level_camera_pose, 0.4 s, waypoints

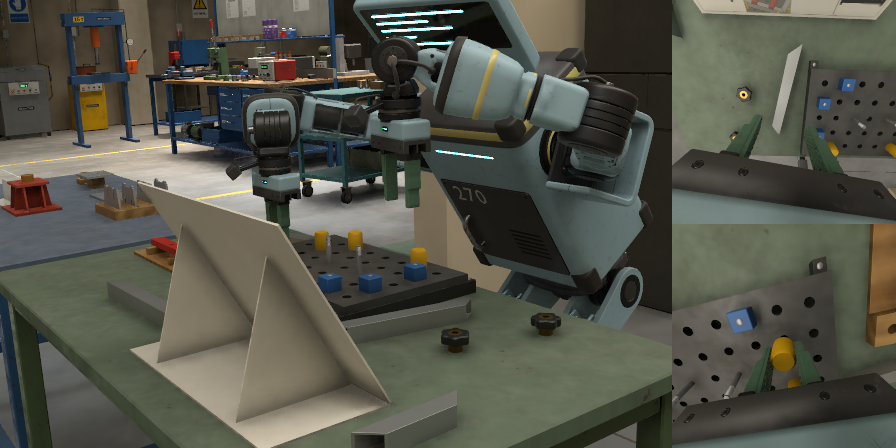R -132 373 1589, 0 100 0, -57 0 82, 29. L 91 244 1248, 0 100 0, -40 0 92, 60. Base. Camera 465, -1 22 98, 100 5 0
R467593647500600500443500582029 L523561562500600500460500592060 B500500500

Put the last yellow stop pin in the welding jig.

R468596648500600500443500582000 L523561562500600500461500592060
